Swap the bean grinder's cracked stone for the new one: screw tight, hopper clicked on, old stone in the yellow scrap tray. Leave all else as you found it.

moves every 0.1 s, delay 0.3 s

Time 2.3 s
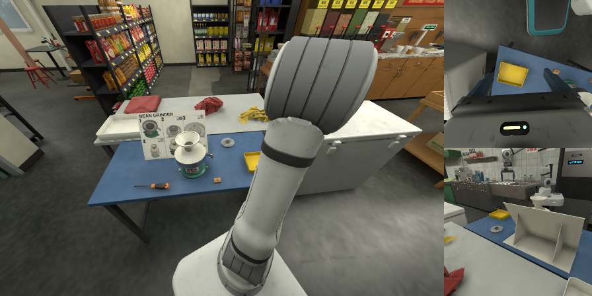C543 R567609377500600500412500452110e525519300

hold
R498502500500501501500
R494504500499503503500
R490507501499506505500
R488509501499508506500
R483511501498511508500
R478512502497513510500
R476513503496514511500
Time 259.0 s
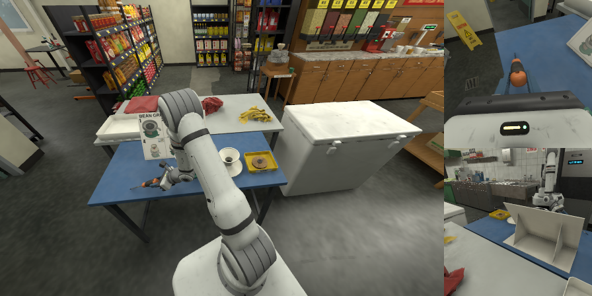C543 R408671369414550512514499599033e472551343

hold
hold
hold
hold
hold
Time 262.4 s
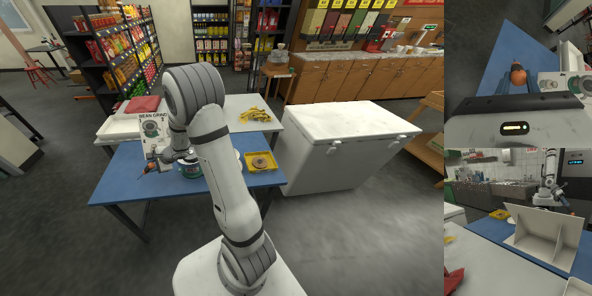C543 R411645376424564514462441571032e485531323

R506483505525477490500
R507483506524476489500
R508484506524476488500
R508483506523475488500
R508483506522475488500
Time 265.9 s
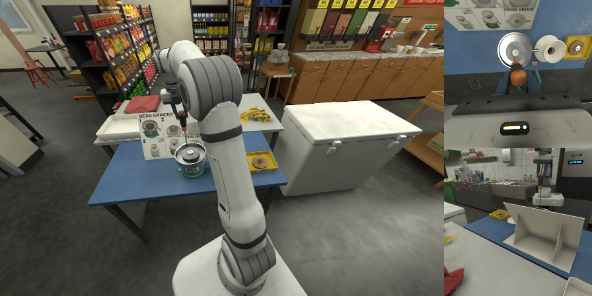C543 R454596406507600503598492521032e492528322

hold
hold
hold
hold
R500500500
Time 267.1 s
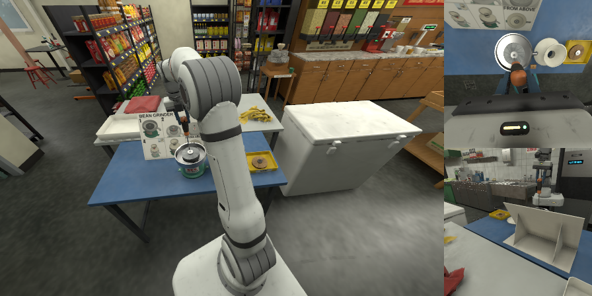C543 R455603406508600505597491523032e492528323

R499501500502500500500
hold
R500500500
hold
hold
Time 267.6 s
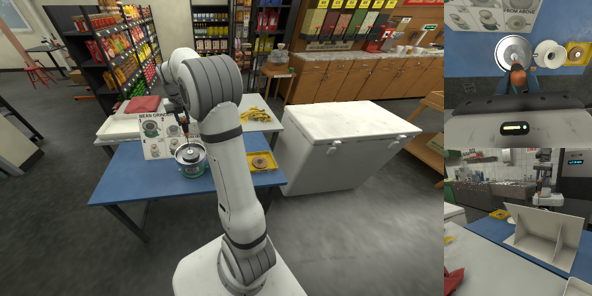C543 R455605406508599508597490523032e493528321

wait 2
R500500500
R501501500
hold
R500501500
R500501500
R500502500500501500500
hold
R500501500500502500500
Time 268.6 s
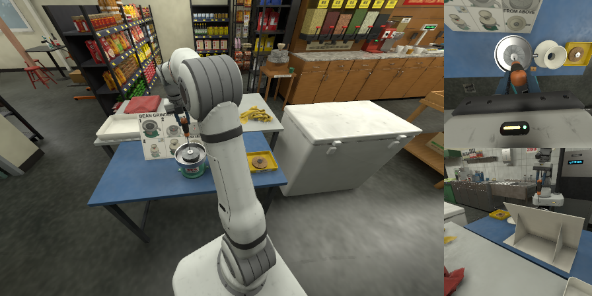C543 R455605406508599509597490523032e493528321

R500501499
R500501499500502500500
R500501499500505500500
R500501500500508500500
R500501500500509499500
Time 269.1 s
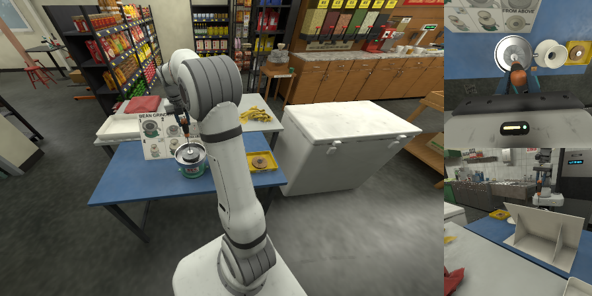C543 R455606406508599508597490521032e492528321

R500500500500509499500
R500500500500506500500
hold
hold
hold
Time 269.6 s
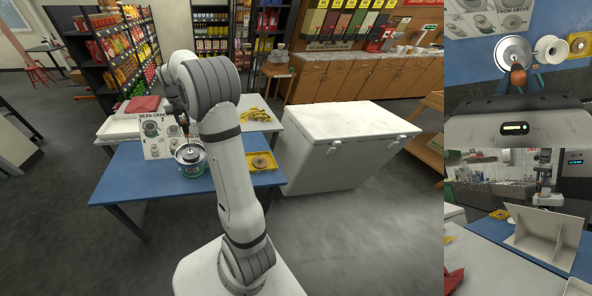C543 R455607406510599507599490508032e492528322

hold
R499500500500507500500
R499501499500515500500
R499502499500518500500
R499502499500519500500
R500503500500521500500
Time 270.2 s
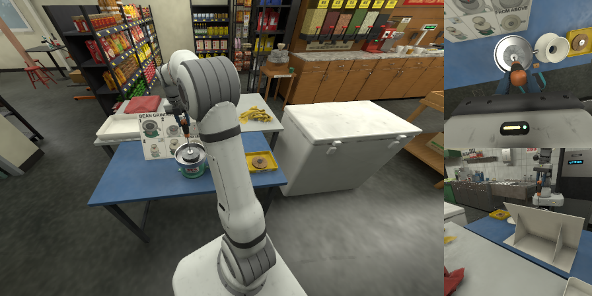C543 R454607406510599507599490503032e492528323

R499503500500524500500
R500503501500526500500
R499503501499527500500
R500502501499527500500
R500502500500526500500
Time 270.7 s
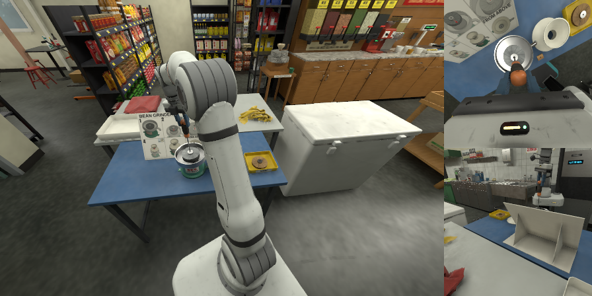C543 R454607406512599503594490467032e490530324

R500502500500526500500
R500502500500526500500
R499502501499527500500
R499502501500527500500
R500502500500526500500
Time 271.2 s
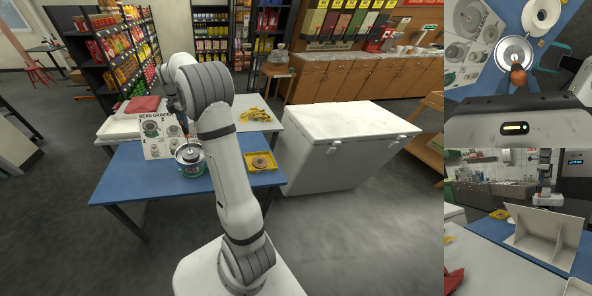C543 R453607407512599498569490428032e489531327

R500502500500526500500
R500502500500526500500
R500502501499525500500
R501502500499516500500
hold
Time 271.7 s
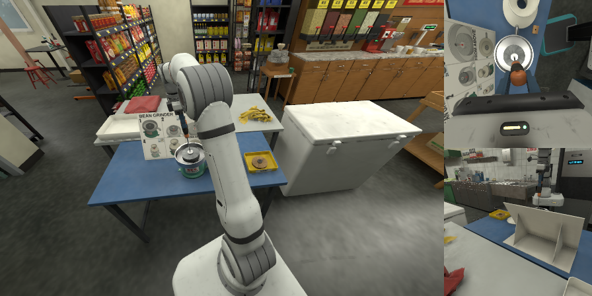C543 R453607407509599493529491405032e489533329

hold
hold
hold
R500503500499514500500
R500503500499528500500
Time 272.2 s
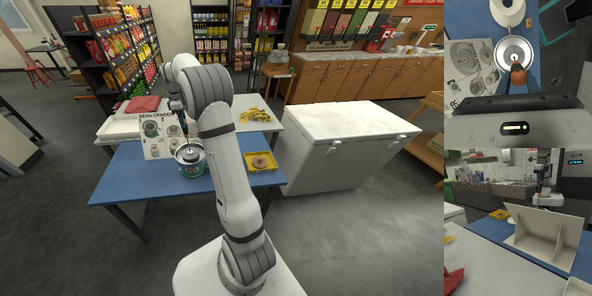C543 R453607407507599491506491401032e490533330

R500503501499534500500
R500503501499534500500
R501503501500535500500
R501503501500535500500
R501503501500535500500
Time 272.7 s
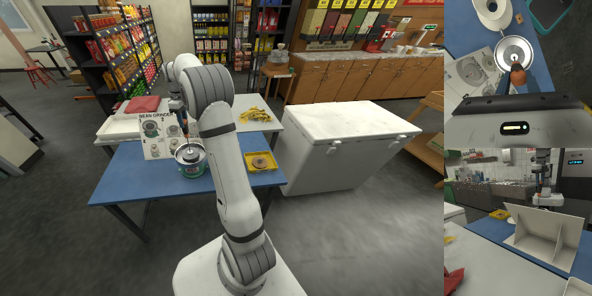C543 R453607408504599489470490405032e490533331

R501503501499535500500
R501503500500535500500
R501503500500535500500
R501503501500535500500
R501503501499535500500
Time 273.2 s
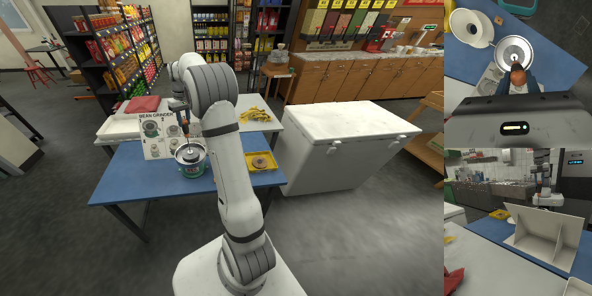C543 R453607409496599489421490440032e492533331

R501503501500535500500
R501503500500535500500
R501503500500535500500
R501503500500535500500
R500503500500535500500
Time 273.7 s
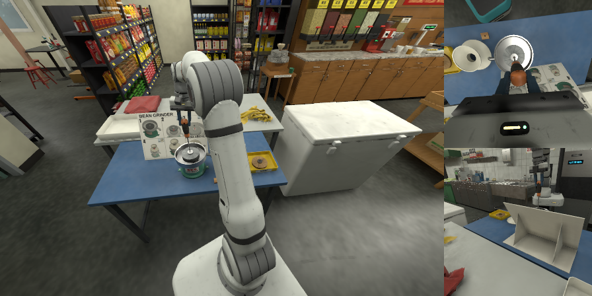C543 R454607409490599493401490497032e494531329

R500503500500535500500
R500503500500535500500
R501503499500535500500
R501503499500535501500
R501503499500535501500
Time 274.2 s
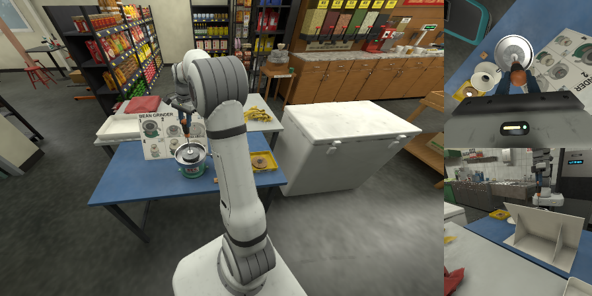C543 R455607409489599500417490555032e496529325

R500504500500535500500
R500504500500532500500
R500504500500521500500
hold
hold
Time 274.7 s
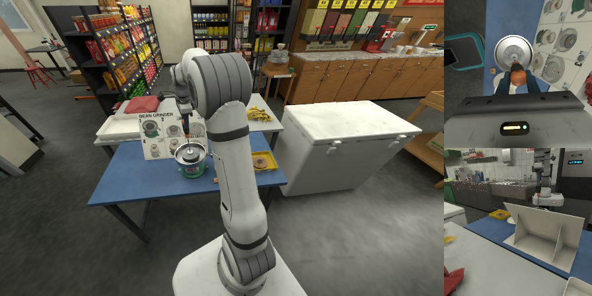C543 R455607408491599507465490593032e496527321

hold
R500502501500498500500
R500500501500497500500
R500498500500497500500
R500496500
R500494500
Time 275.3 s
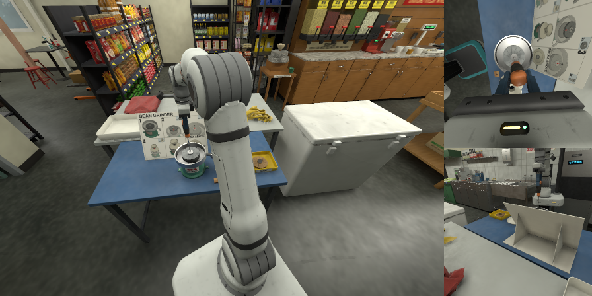C543 R456607408491599508476490597032e496526321

R500494500500496500500
R500497500500480500500
R500499501500462500500
R499500502500452500500
R499500502500450500500
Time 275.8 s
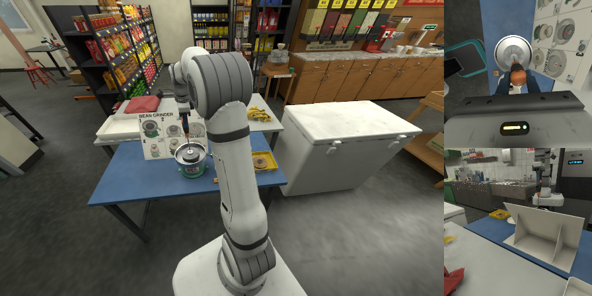C543 R456606408491599508472490595032e497526320

R498500500500449500500
R499499500500449500500
R499500500500450500500
R498500500500450500500
R498500499500449500500
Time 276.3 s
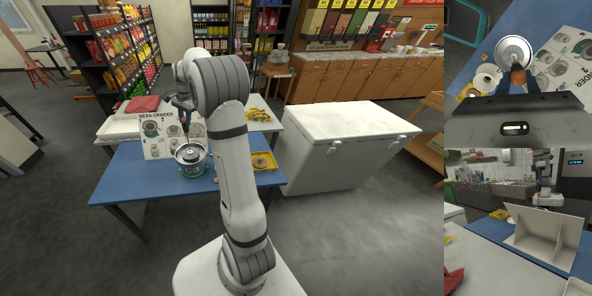C543 R455605409488599499412490547032e496528324

R498499498500449500500
R499500498500449500500
R500500499500450500500
R500500499500450500500
R500499499500450499500
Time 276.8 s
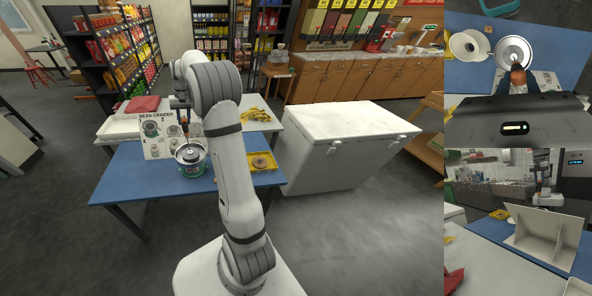C543 R453605409493599490409490460032e493532329

R499499498500449500500
R499500498500449500500
R501500498500449500500
R501499498500450500500
R501499498500450500500
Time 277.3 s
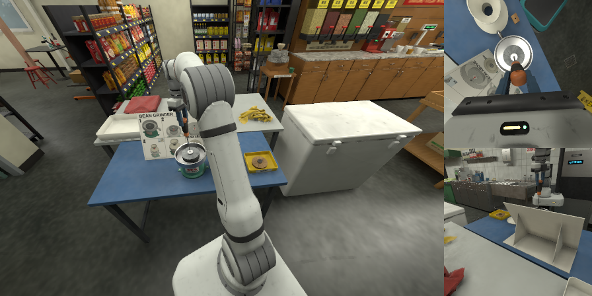C543 R453605408504599488474490404032e490533331

R501500499501449500500
R501500499500449500500
R501499499500450500500
R501499499500450500500
R502499500500449500500
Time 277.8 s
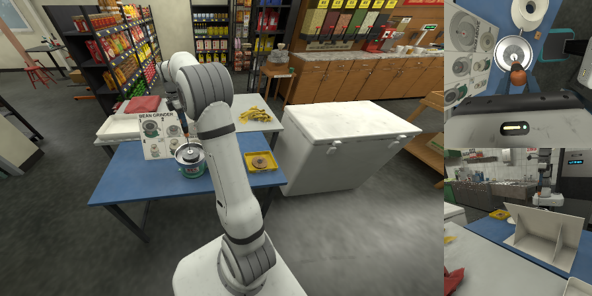C543 R453606406511599496560490420032e490532328

R502499500500450500500
R502499500500454500500
R501499500500471500500
R501499499500488500500
R500500500
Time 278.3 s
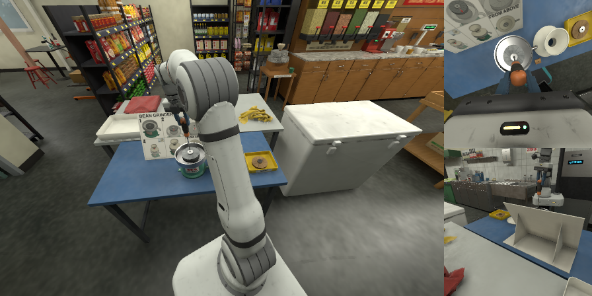C543 R454606406511599506599490497032e491529323

hold
hold
R499501500
R499503500
R499503500500501500500
R500503500500502500500
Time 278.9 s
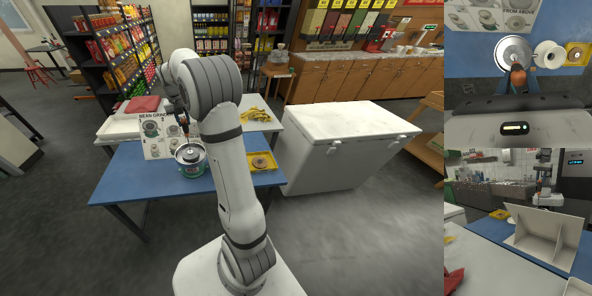C543 R455606406509599509597490523032e492528321

R500503500500504500500
R500503499500507500500
R500502499500515500500
R500502500500523500500
R499503501499530500500
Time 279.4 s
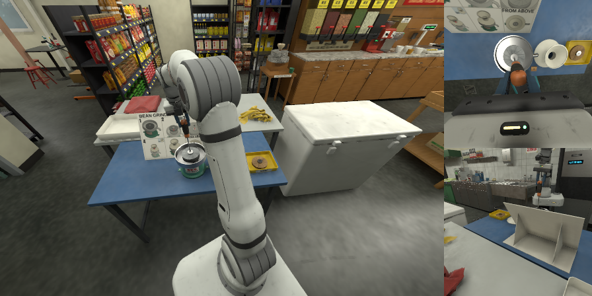C543 R454607406509599509598490519032e492528322

R499503501499534500500
R499503500500537500500
R499502500500537500500
R499503500500537500500
R499503501500537500500
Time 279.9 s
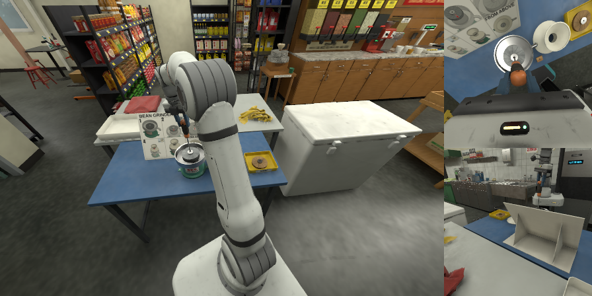C543 R454607406512599503596490473032e490530324

R499503501500537501500
R499503501500537501500
R499503501500537500500
R500503501500537500500
R500503501500537500500
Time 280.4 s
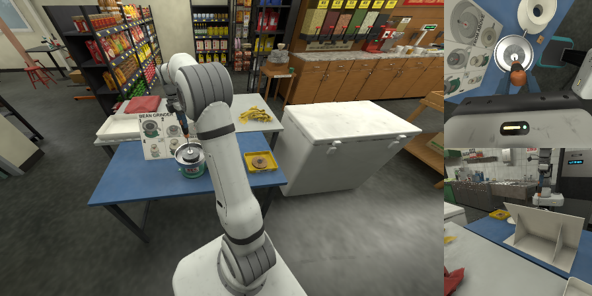C543 R453607407511599496559490420032e489532328

R501503501500537500500
R501503500499537500500
R501503500499537500500
R500503500499537500500
R500503500499537500500
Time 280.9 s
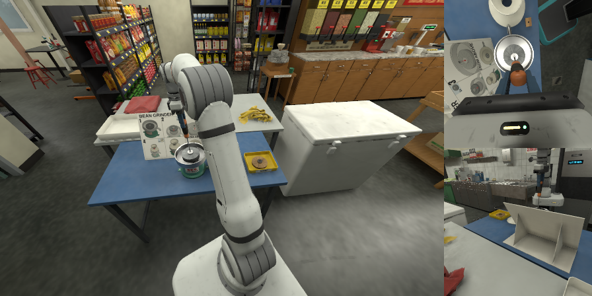C543 R452607408506599491498491400031e489533331

R500503500499537500500
R501503500499537501500
R501503500499537501500
R500503500499537501500
R500503500499537500500
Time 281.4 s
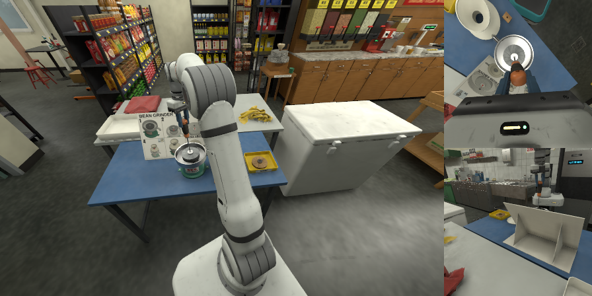C543 R453607408499599489438491422031e491533331

R500503500499537501500
R500503500499537501500
R500503500500537501500
R500503501500537500500
R500503501500537501500
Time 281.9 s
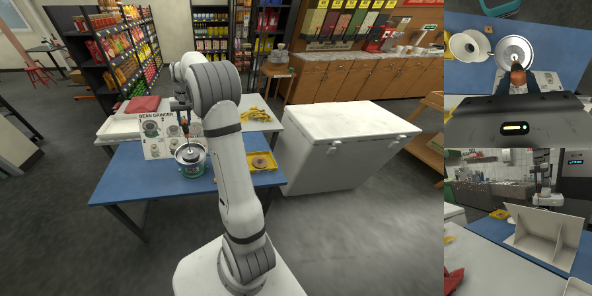C543 R454608409492599492403490476031e493531329

R501503501500537501500
R500503500500537501500
R500503500500537501500
R500503500500537500500
R500503500500537500500
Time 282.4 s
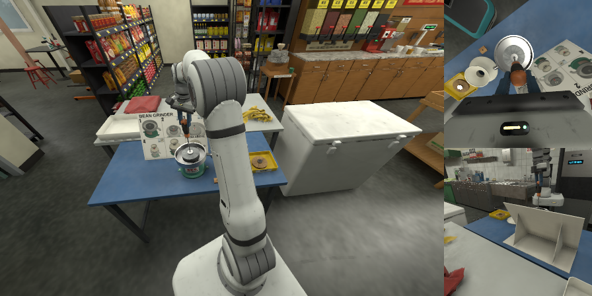C543 R455608409489599498409490540031e495529326

R500503499500537500500
R500503499500537500500
R500503499500535500500
R500503500500523500500
hold
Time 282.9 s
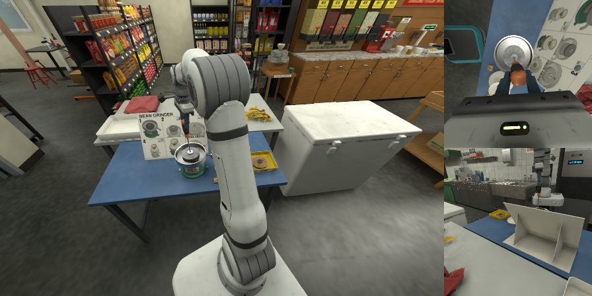C543 R455608408490599506452490587031e496527322

hold
hold
R501502500500498500500
R501501500500496500500
R501499500
R500497500
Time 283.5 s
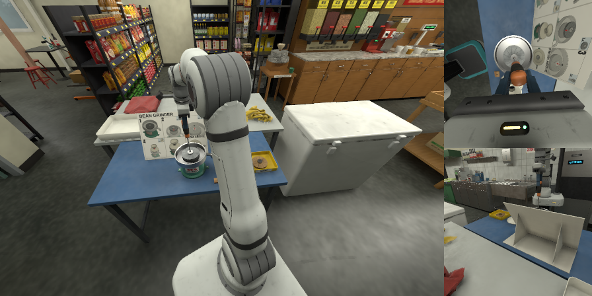C543 R455608408492599508477490597031e496527321

R500495500
R501494500500496500500
R500496500500480500500
R499498501500462500500
R499500501500452500500
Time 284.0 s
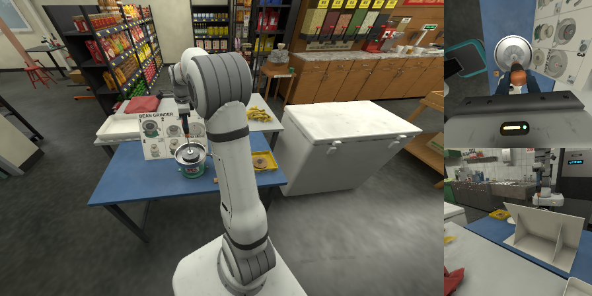C543 R455607408491599508473490596031e496526320

R499500501500450500500
R499500501500449500500
R498500501500449500500
R498501500500450500500
R499500500500450500500
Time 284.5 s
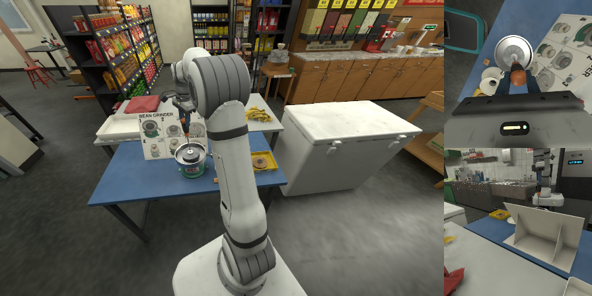C543 R455606408488599501422490562032e496528323

R499499499500449500500
R499499499500449500500
R499500499500449500500
R499500499500450500500
R499499499500450500500
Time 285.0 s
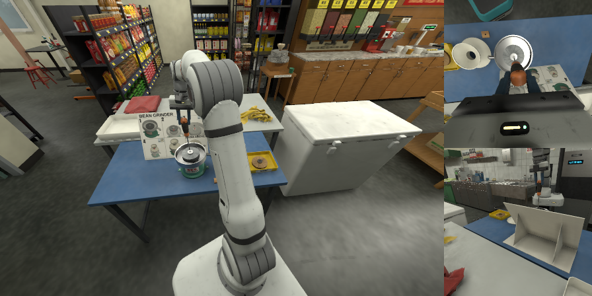C543 R454606409492599492403490477032e494531329

R499499499500449500500
R500500498500449500500
R500500498500450500500
R501499498500450500500
R501499498500449500500
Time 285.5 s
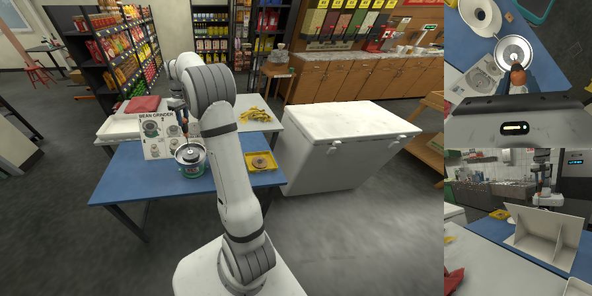C543 R453606408501599488458490410031e491533331

R501499498500449500500
R501499499501450500500
R502500499501450500500
R502500499500449500500
R501499499500449500500
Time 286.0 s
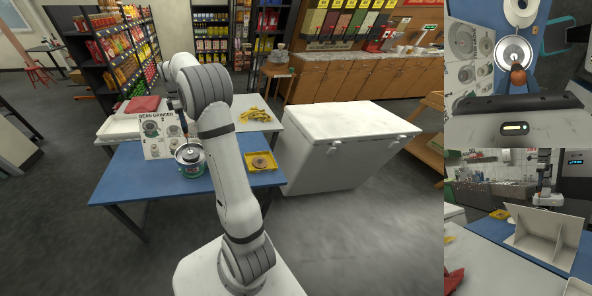C543 R453606407510599494545490411031e489532329

R501499499500450500500
R502499499500450500500
R502499500500454500500
R501499501500470500500
hold
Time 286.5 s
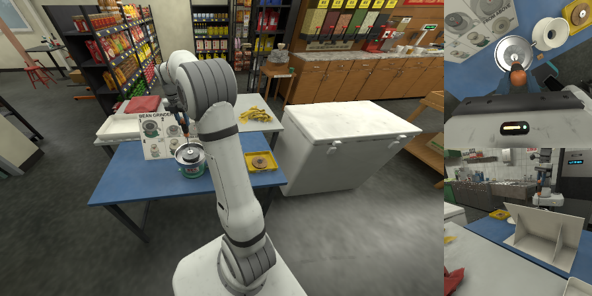C543 R454606406511599504597490479031e491529324

hold
hold
R500499500500500500500
hold
hold
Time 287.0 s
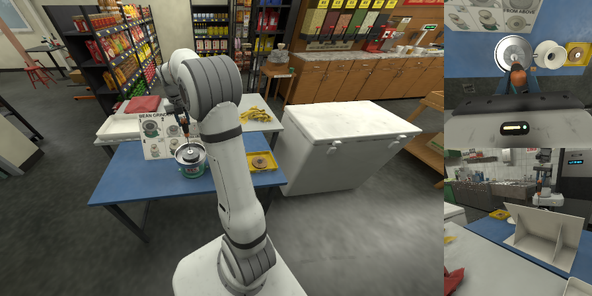C543 R455606406508599509597490523031e492528321

R500500499
hold
R500501499
R500502500501500500500
R500503500501501500500
R500503500500502500500
R500503500500504500500
R500503500500507500500
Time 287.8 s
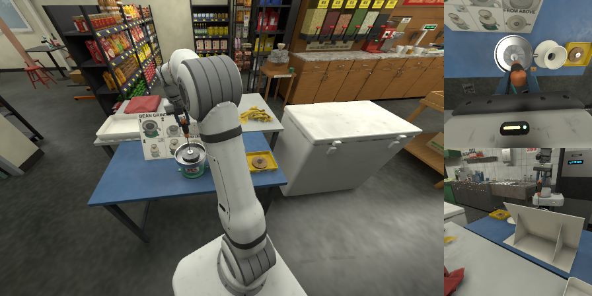C543 R455606406508599509597490523031e492528321

R500502499500515500500
R499502499500523500500
R499503499500530500500
R499503500500534500500
R499503500500537500500
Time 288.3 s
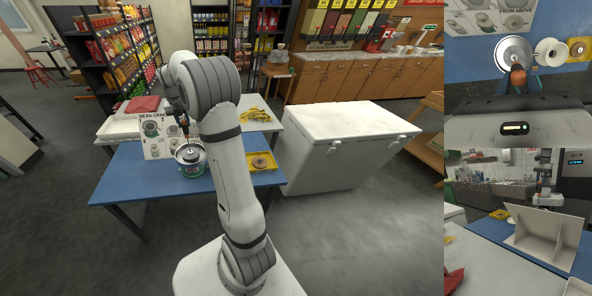C543 R454608406509599508599490511031e492528322

R500503501499537500500
R500503500499537500500
R500503500500537500500
R500503500500537500500
R500503501499537500500
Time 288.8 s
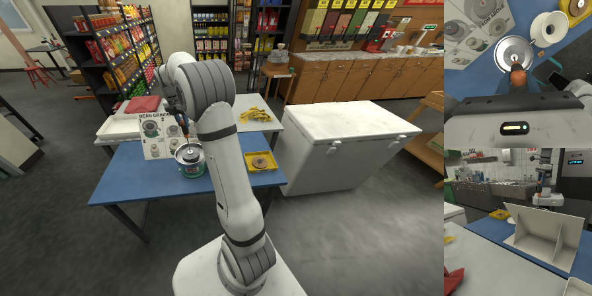C543 R453608406513599502588490454031e490530325

R500503501499537500500
R500503500499537500500
R500503500500537500500
R500504500499537500500
R500504501499537500500
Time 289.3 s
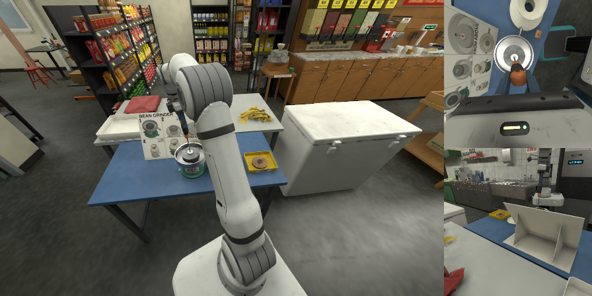C543 R453608407510599494542490410031e489533329

R500504501499537500500
R500503501499537500500
R500503501499537500500
R501503500499537500500
R501503500499537500500
